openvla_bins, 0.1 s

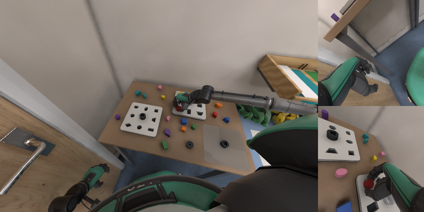R 122 11 653, -2 62 79, -60 -64 48, 28, tips 15 25 124, 24 67 125, 6 68 125, -10 43 56, -22 42 51. L -303 392 585, -3 63 78, -21 76 -62, 40, tips 15 -19 125, 21 -74 125, 4 -74 125, -12 -75 122, -27 -77 109. Base. Camera 1352, 2 -63 -78

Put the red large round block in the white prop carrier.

128 128 127 128 127 127 89 128 126 128 128 130 128 128 130 128 128 128 128 128 128 128 128 128 128 128 128 128 107 128 128 128 128 128 128 128 128 128 128 128 128 128 128 128 128 128 128
